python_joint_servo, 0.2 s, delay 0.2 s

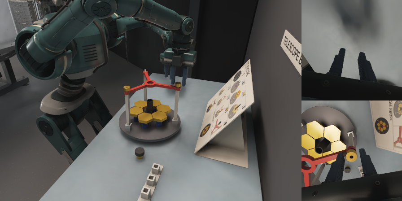R joints 128 4 -128 82 -45 69 150, 478 -12 1038, 2 -2 -100, 100 -7 2, 33. L joints 98 76 -107 124 -94 81 -72, 358 318 911, 0 0 -100, 87 -50 0, 28. Torso joints 384. Base. Camera 622 -753 1382, -28 82 -50, 94 33 1
right.servo_j([2.238, 0.068, -2.241, 1.432, -0.784, 1.202, 2.616])
right.gripper.move(0.033)
left.servo_j([1.709, 1.320, -1.871, 2.159, -1.634, 1.416, -1.250])
left.gripper.move(0.028)
torso.move(0.384)
base.move(0.000, 0.000, 0.000)

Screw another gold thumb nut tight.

right.servo_j([2.217, 0.090, -2.209, 1.443, -0.827, 1.212, 2.456])
